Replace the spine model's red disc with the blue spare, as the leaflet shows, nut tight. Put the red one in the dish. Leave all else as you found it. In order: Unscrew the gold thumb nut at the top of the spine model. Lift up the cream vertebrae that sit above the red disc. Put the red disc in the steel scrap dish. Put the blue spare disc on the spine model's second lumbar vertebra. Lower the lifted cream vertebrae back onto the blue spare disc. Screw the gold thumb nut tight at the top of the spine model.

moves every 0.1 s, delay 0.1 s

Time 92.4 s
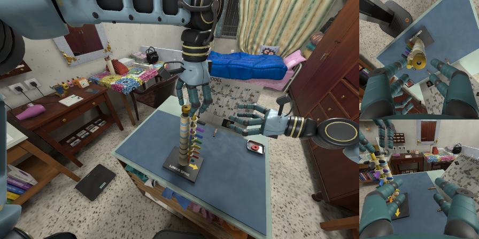C543 R549569331425527560562500578062t519461631i519539631m481539631r481461631e626554230 L506553326501600499446501584044t518530631i519470631m481470631r481530631e443499282

L488501504500424500500e495499499
L487501502500428500500t500494501i500506500m500505501r500493500
L490500500500444500500t500488501i500512500m500511501r500487500
L493499499500463500500t500488500i500512500m500512500r500487500
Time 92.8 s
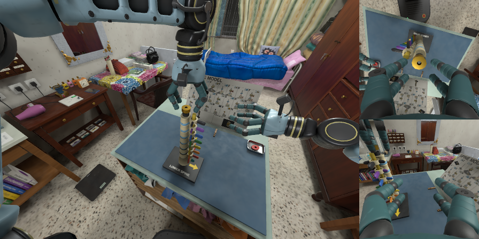C543 R549569331425527560562500578062t519461631i519539631m481539631r481461631e626554230 L503554328501600499401501513043t518529631i519470631m481471631r481529632e442498281

L496499499500482500500t500497499i500503499m500503499r500497499
Lt500487495i500518493m500519493r500481493
Lt500475488i500536481m500535481r500465480
Lt500464478i500549463m500547463r500453462
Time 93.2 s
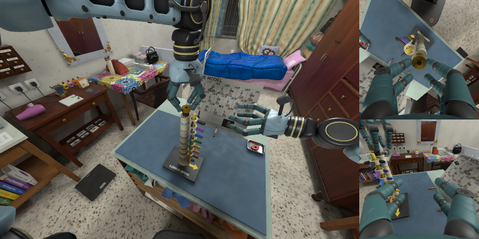C543 R549569331425527560562500578062t519461631i519539631m481539631r481461631e626554230 L501554328501600499402500480023t518519631i519480630m481481630r481518630e442496280

Lt500463475i500550457m500538465r500462464
Lt500465478i500548461m500534471r500466470
Lt500467480i500547463m500532473r500468473
Lt500468481i500546465m500532475r500469474
L499498499i500546466m500531476r500469475
Lt501469482i500545467m500530476r500470476
hold
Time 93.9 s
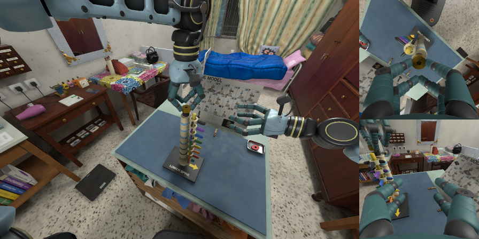C543 R549569331425527560562500578062t519461631i519539631m481539631r481461631e626554230 L501554328501600500402501481019t518517630i519482630m481495626r481504625e442496279

Lt500469483i500544468m500530477r500470476
Lt500470483i500544469m500529477r500471477
Lm500529478
Lt500470484r500471478
L502498499500513500500i500543470
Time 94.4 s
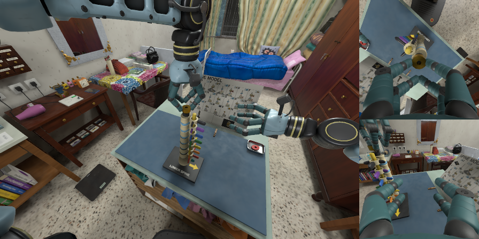C543 R549569331425527560562500578062t519461631i519539631m481539631r481461631e626554230 L502554328501600500402501481019t519517630i519482630m481495626r481504626e442496279

L505498498500536500500
L509498497500559500500m500528479r500472478
L510498495500572500500
L510498493500576500500t500471485i500542471m500527480r500473479
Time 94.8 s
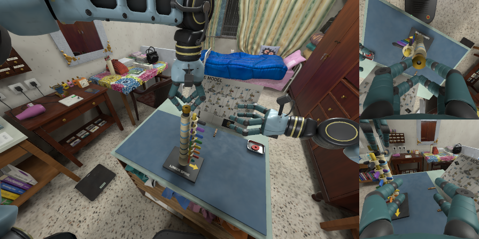C543 R549569331425527560562500578062t519461631i519539631m481539631r481461631e626554230 L503554328500600500401500512019t519517630i519482630m481495626r481504626e442498282

L508498491500577500500
L506499489500577500500e497512513
L504499487500577499500e495511512
L501498486500577499500e493510511
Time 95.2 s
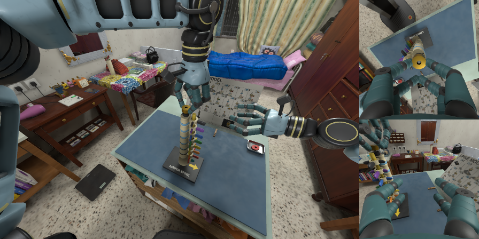C543 R549569331425527560562500578062t519461631i519539631m481539631r481461631e625554229 L506554326500600500446500584019t519517630i519482630m481495626r481504626e440503287

L498498486500577500500e491512512
L495499487500577500500e490513512
L493499488500577500500t499472485i501542472m500527481r500473480e489513511
L491498490500577500500
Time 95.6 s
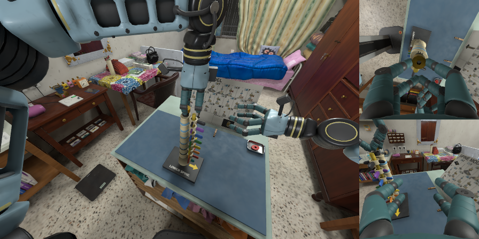C543 R549569331425527560562500578062t519461631i519539631m481539631r481461631e625554230 L507554322500600500532500595019t519517630i519482630m481495626r481504626e437506291

L489499491500577500500
L487499494500577500500
L486499496500577500500
L486499499500577499500i501541473m500526481r500474481e489516509
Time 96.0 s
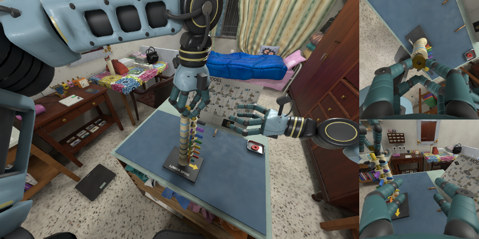C543 R549569331425527560562500578062t519461631i519539631m481539631r481461631e626554230 L504554319500600499594500535019t518517630i519482630m481495626r481504626e432511295

L487499502500577499500t501472486e490515508
L488499505500577499500
L489499507501577500500
L491499509501577500500e498514508
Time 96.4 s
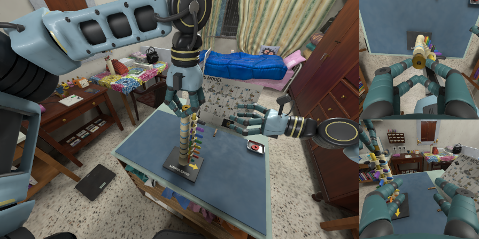C543 R549569331425527560562500578062t519461631i519539631m481539631r481461631e626554230 L500554319500600499586499450019t519517630i519482630m481495626r481504626e429517298

L494499511501577500500e499506503
L496499512500577499500e502505503
L499499512500577499500t499473486i501540474m500525482r500475482e504500501
L502499511500577500500t500485494i500523490m500514492r500486492e507502502
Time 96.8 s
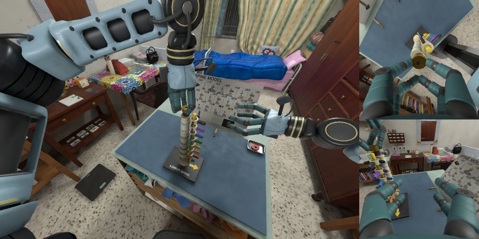C543 R549569331425527560562500578062t519461631i519539631m481539631r481461631e626554230 L498554323500600500516500401019t519517630i519482630m481495626r481504626e428520300

L505499510501577500500t501500500i500499500m500501500r500499500e510504504
L505499508501564500500t500502500i500498500m500498500r500502500
L504499504500541499500t500504500i500496500m500496500r500504500
L501499501t499510500i500490500m500486502r500515502
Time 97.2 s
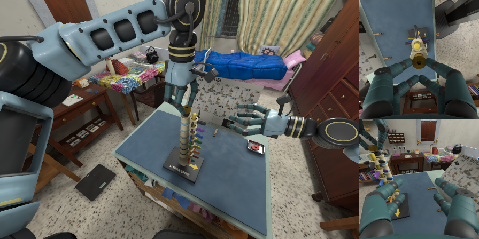C543 R549569331425527560562500578062t519461631i519539631m481539631r481461631e626554230 L499554327500600500435500424023t520519630i519480631m481493627r481506627e431521301

L499500500500505500500t499513500i500488500m500482503r500519503
Lt500509500i500492500m500483503r500518503
Lt500503500m500488502r500513502
L499499498m500493502r500508502
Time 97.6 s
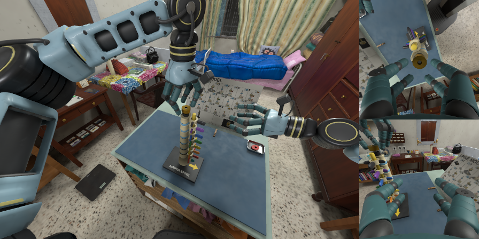C543 R549569331425527560562500578062t519461631i519539631m481539631r481461631e626554230 L499554327500600499424500435045t519531630i519470631m481478629r481522629e431522301

Lm500495501
L498499497500487500500
L495498494500464500500
L493498491500442500500e492490493
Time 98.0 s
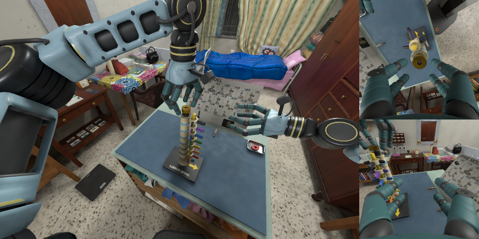C543 R549569331425527560562500578062t519461631i519539631m481539631r481461631e626554230 L499554327500600500426500433045t519531631i519470631m481471631r481529631e431522301

L493497488500429500500e491486491
L496498487500425500500e493485490
L498498487500424500500e496485490
L501499487500424500500e499485490
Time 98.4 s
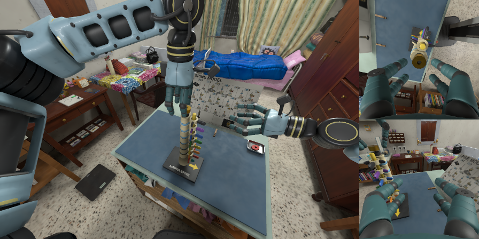C543 R549569331425527560562500578062t519461631i519539631m481539631r481461631e626554230 L498553324500600500488500401045t519531631i519470631m481470631r481530631e428518298

L504499488500424500500e501484489
L506499489500424500500e504483489
L508499491500424500500e507483489
L509500493500424500500e509483488
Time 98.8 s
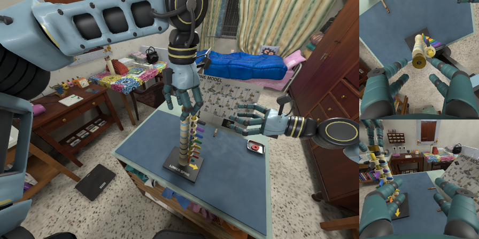C543 R549569331425527560562500578062t519461631i519539631m481539631r481461631e626554230 L499553320500600500569500427045t519531631i519470631m481470631r481530631e428513295

L510500496500424500500e512484488
L510500499500424500500e514484488
L510499501500424500500e515485488
L509499503500424500500e516486488
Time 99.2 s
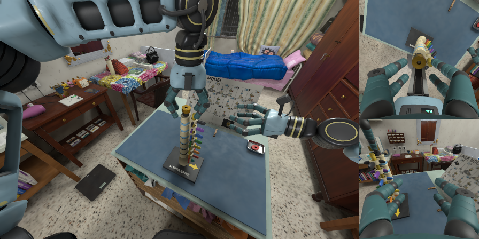C543 R549569331425527560562500578062t519461631i519539631m481539631r481461631e626554230 L503553319500600500600500506045t519531631i519470631m481470631r481530631e432507291

L509499505500424500500e517487488
L507499507500424500500e518488488
L505499509501424500500e518489488
L502500510501424500500e516490488
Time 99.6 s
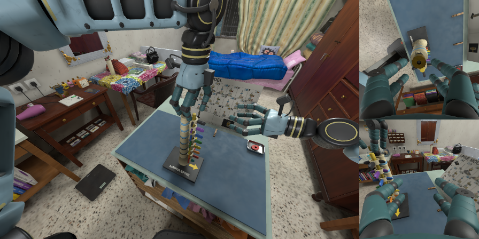C543 R549569331425527560562500578062t519461631i519539631m481539631r481461631e626554230 L506553321500600499559501581045t519531631i519470631m481470631r481530631e438502287

L500500511500425500500e516490488
L497499511500425500500
L495499511500424500500e510495493
L492499509500424500500e502500499
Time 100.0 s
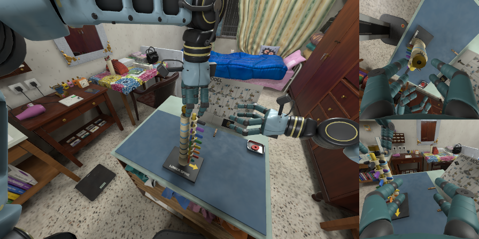C543 R549569331425527560562500578062t519461631i519539631m481539631r481461631e626554230 L507553325500600499476501597045t519531631i519470631m481470631r481530631e443499283

L490501507500424500500e496503504
L488502506500424500500e495501502
L487502503500424501500
L489501501500435501500t500489501i500511501m500511501r500488500
